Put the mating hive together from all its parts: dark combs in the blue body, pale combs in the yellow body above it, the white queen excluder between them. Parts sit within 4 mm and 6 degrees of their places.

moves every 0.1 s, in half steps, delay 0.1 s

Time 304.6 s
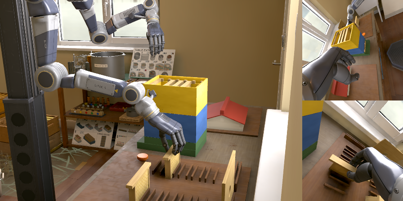C516 R517622534507600504594494466018t515530625i521562626m504562626r487562622l472562609e413561555 L503559678500600499486501599033t515477625i521429625m504429625r488429621l473427609e433538712

Rt501507498i500499499m500499499r500499500
Rt501515497i500498499m500497500r500499499
Rt502520495i500496498m500496499r500498499
Rt501517495i499493498m500495499
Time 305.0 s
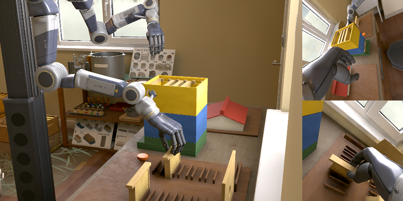C516 R517622534507600504594494466016t515532625i521563625m504563626r487562622l472559609e413561555 L503559678500600499486501599033t515477625i521429625m504429625r488429621l473427609e433538712

Rm500494498
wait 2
R498482498
R498464498
R498444498
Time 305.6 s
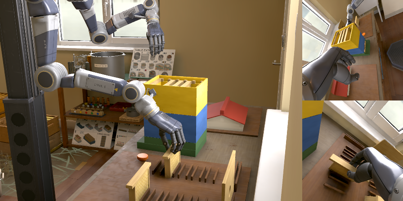C516 R517619534507600504594494466015t515532625i520562625m504562626r487562622l472559609e413561555 L503559678500600499486501599033t515477625i521429625m504429625r488429621l473427609e433538712

R498428498
R498422500
R498422502
R498424502t499514495i500492497r501497499
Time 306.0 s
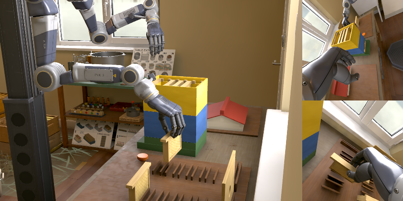C516 R517604534508600504594494466015t516532624i520563626m504562626r487560622l472559609e412561555 L502559678500600499486501599033t515477625i521429625m504429625r488429621l473427609e433538712

R498424500
R498422502500502500500
R499422504
R501422504
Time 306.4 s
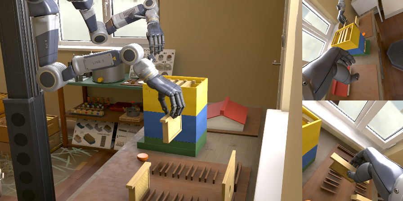C516 R517585535508600504594494465015t516532624i521563625m504561625r488560622l472559609e416560554 L503559678500600499486501599033t515477625i521429625m504429625r488429621l473427609e433538712

R503422506
R502424508500500500500
R502426508
R504426509500502500500
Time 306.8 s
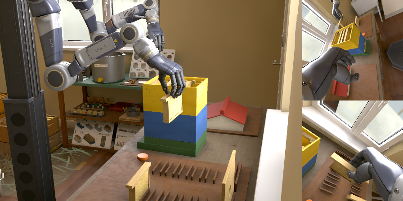C516 R518568537508600504593494465015t516532624i521563625m504561625r488560622l472559609e423559553 L503559678500600499486501599033t515477625i521429625m504429625r488429621l473427609e433538712

R507424513
R510426518
R514434528502502498500t498514496i500493498m501495497r500498499
R521454547
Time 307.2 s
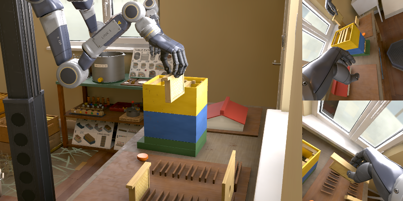C516 R521553542509600504593493464015t516532624i521563625m504561625r488560622l472559609e435556552 L503559678500600499486501599033t515477625i521429625m504429625r488429621l473427609e433538712

R528474560500500500500
R531488565
R531492563
R529494564e530484508
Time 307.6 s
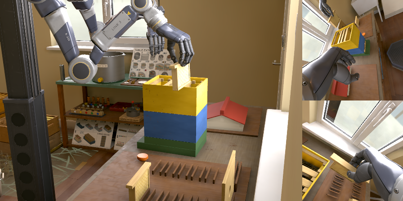C516 R528549556509600504593493464015t515532624i521562625m505561625r487560622l472559609e443553555 L503559678500600499486501599033t515477625i521429625m504429625r488429621l473427609e433538712

R527494566
R527494566
R527494568
R526498570
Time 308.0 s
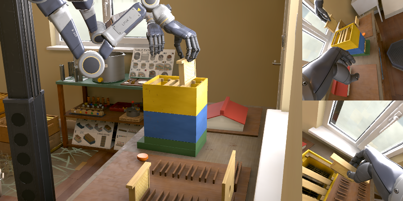C516 R534548569509600504593493463015t515532624i521562625m505561625r487560622l472559609e448550557 L503559678500600499486501599033t515477625i521429625m504429625r488429621l473427609e433538712

R524504569
R522510561
R518514551
R511514537
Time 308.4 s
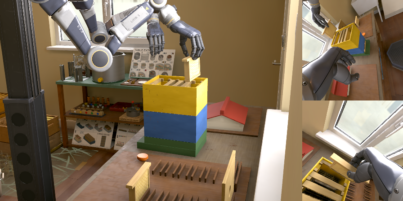C516 R540550584508600504593493464015t515532624i521562625m505561625r487560622l472559609e453547562 L503559679500600499486501599033t515477625i521429625m504429625r488429621l473427609e433538712

R505512524
R500504510
R498500502
hold
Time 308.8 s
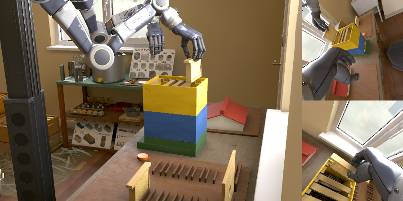C516 R542552589509600504593493464015t515532624i521562625m505561625r487560622l472559609e454546564 L503559678500600499486501599033t515477625i521429625m504429625r488429621l473427609e433538712

hold
R497504496500496502500
R495514497501494504500
R496524499501494506500
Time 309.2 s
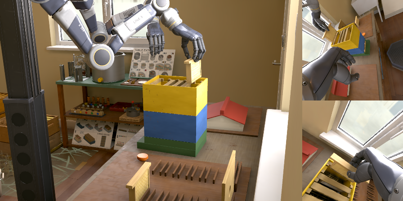C516 R541554589507600504594495466015t515532624i521562625m505561625r487560622l472559609e454546564 L503559678500600499486501599033t515477625i521429625m504429625r488429621l473427609e433538712

R498528498503494506500
R498530498
R498532498500498500500
R498532500
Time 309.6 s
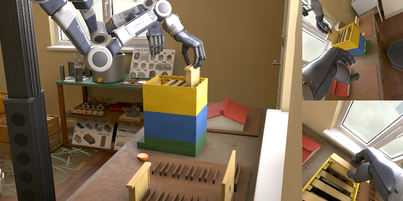C516 R541561589504600505595498469015t515532624i521562625m505561625r487560622l472559609e452547563 L503559678500600499486501599033t515477625i521429625m504429625r488429621l473427609e433538712

R498530498t497514496m500495498
R497532496
R497532496
R497528496
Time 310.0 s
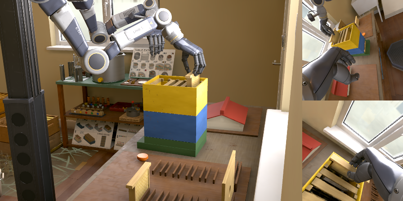C516 R542568589504600505595497469015t514531625i521562625m504561625r487560622l472559609e449549563 L503559678500600499486501599033t515477625i521429625m504429625r488429621l473427609e433538712

R497524496
R498518498
R498512498
hold
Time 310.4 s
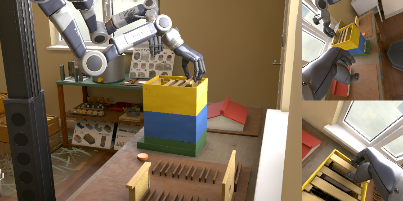C516 R542572589504600505595497469015t514531625i521562625m504561625r487560622l472559609e447550562 L503559678500600499486501599033t515477625i521429625m504429625r488429621l473427609e433538712

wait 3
Rt499515495
R495498497
hold
hold
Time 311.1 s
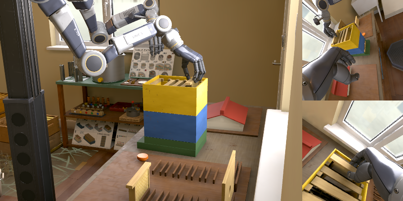C516 R541573589504600505595497469015t514532624i521562625m504561625r487560622l472559609e447550562 L503559678500600499486501599033t515477625i521429625m504429625r488429621l473427609e433538712

hold
R498502498
R498506498500502500500
R498510498
R498508498
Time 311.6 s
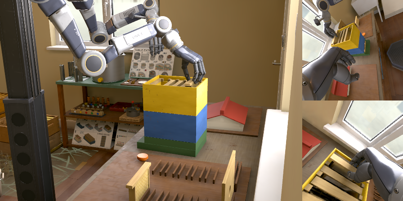C516 R541574589504600505595497468015t514532624i521562625m504561625r487560622l472559609e447551562 L503559678500600499486501599033t515477625i521429625m504429625r488429621l473427609e433538712

R498504498
hold
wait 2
Rt500507498i500497499m500497499r500499499
Rt501500500i500499500m500499500r500499500
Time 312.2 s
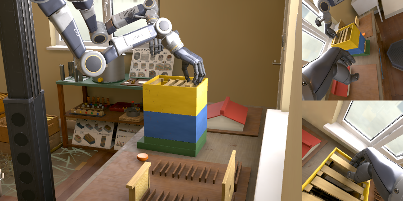C516 R542575589504600505595498468016t514531624i521562625m504561625r487561622l472559609e447551562 L503559678500600499486501599033t515477625i521429625m504429625r488429621l473427609e433538712

Rt500499500i500502500m500502500r500502500l500502500
Rt499498500i500503500m500503500r500503500l500503500
Rt499497500i500504500m500504500r500505500l500505500
Rm500503500
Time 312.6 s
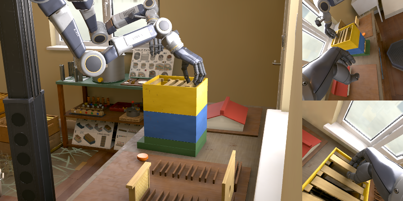C516 R542575589504600505595497468020t514529625i521564625m504564625r487563622l472561609e447551562 L503559678500600499486501599033t515477625i521429625m504429625r488429621l473427609e433538712

Ri500501500r500504500l500508500
Rm500501500
Rt501500499
hold
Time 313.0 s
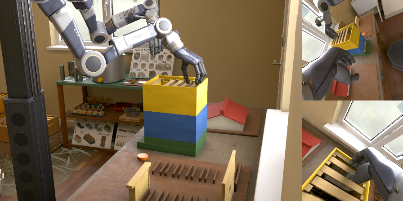C516 R542575589504600505595497468024t514527624i521566625m504566625r487567622l472569609e447551562 L503559678500600499486501599033t515477625i521429625m504429625r488429621l473427609e433538712

hold
hold
Ri500501500m500501500
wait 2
R498480498t500498500i500502500m500502500r500502500l501502500
R495462493
R482462469500502500500
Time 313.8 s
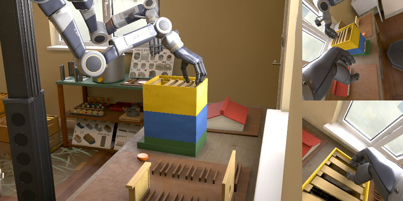C516 R542572589505600505595497468027t515526624i521568625m504568625r487568622l472570609e448550562 L503559678500600499486501599033t515477625i521429625m504429625r488429621l473427609e433538712

R466474441500502498500
R457482425500502498500
R454488419500502498500
R458492419
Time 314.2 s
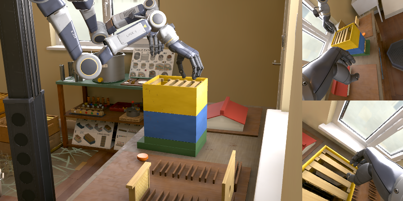C516 R535567576506600505594496467029t515525624i521569625m504569625r487569622l473571609e440554558 L503559678500600499486501599033t515477625i521429625m504429625r488429621l473427609e433538712

R458496421
R456500421498500500500
R456504419498502498500
R455510423
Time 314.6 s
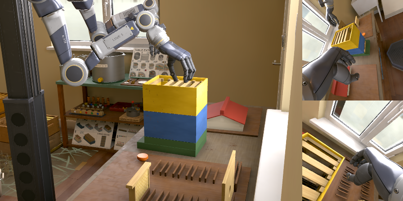C516 R525566559507600504594495466029t515525624i521569625m504569625r487569622l473571609e430558554 L503559678500600499486501599033t515477625i521429625m504429625r488429621l473427609e433538712

R455516425
R455524427
R457532427
R458538429
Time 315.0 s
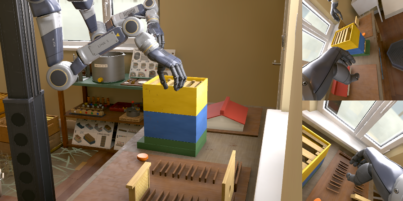C516 R516571542507600504594494466029t515525624i521569625m504569625r487569622l473571609e419560554 L502559678500600499486501599033t515477625i521429625m504429625r488429621l473427609e433538712

R458540431
R459542435
R461546436
R463548438
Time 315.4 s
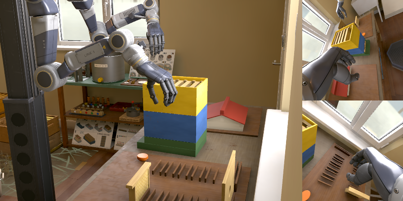C516 R507580528507600504594495466029t515525624i521569625m504569625r487569622l473571609e410560556 L503559678500600499486501599033t515477625i521429625m504429625r488429621l473427609e433538712

R465552437
R466554439
R466554439
R467554437500500500500
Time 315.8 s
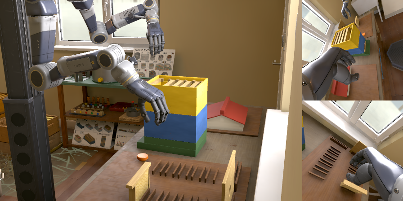C516 R501590516507600504594495466029t515525624i521569625m504569625r487569622l473571609e407560558 L502559678500600499486501599033t515477625i521429625m504429625r488429621l473427609e433538712

R467554437
R469554435
R473556434
R479552443
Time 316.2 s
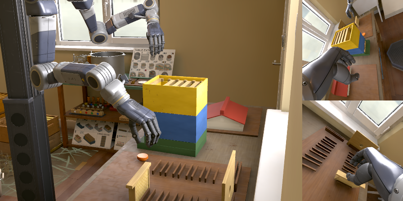C516 R493604500507600504594495466029t515525624i521569625m504569625r487569622l473571609e410560557 L502559678500600499486501599033t515477625i521429625m504429625r488429621l473427609e433538712

R483544456
R486534468
R488522478
R492510489
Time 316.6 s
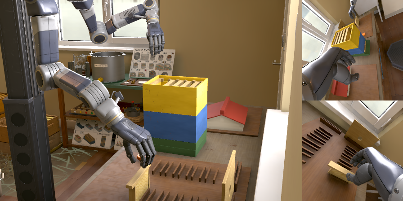C516 R490613491507600504594495466029t515525624i521569625m504569625r487569622l473571609e413560555 L503559678500600499486501599033t515477625i521429625m504429625r488429621l473427609e433538712

R497502496
hold
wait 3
R498500502
hold
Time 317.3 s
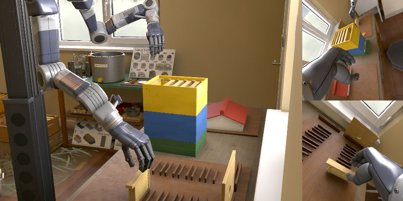C516 R490614490507600504594495466029t515525624i521569625m504569625r487569622l473571609e414560555 L503559678500600499486501599033t515477625i521429625m504429625r488429621l473427609e433538712

hold
hold
R498504500
R498508500
R498514500
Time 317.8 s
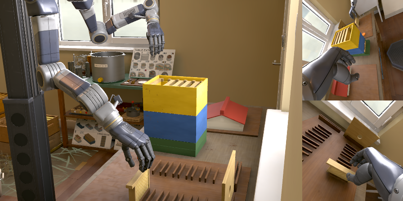C516 R490615491507600504594495466029t515525624i521569625m504569625r487569622l473571609e413560555 L502559678500600499486501599033t515477625i521429625m504429625r488429621l473427609e433538712

R498518500
R498518498
R498516498
R498516498
